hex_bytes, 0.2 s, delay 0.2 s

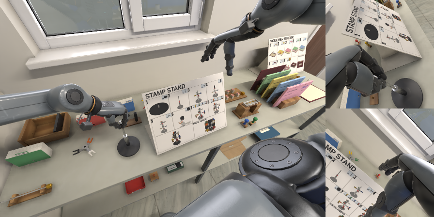R 195 241 457, 0 100 0, -49 0 87, 96, tips 17 -13 122, 29 106 124, 6 107 125, -18 107 121. L -169 440 334, 0 100 0, -77 0 -64, 0, tips 17 -40 123, 24 -51 123, 6 -56 124, -13 -40 64. Base. Camera 618, 0 72 70, 100 0 0

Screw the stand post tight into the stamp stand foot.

8008008008008008000008008008008008008008008008008008008007F88028018007FDAD7FFF8008008008008008008008008008008007F0800800800
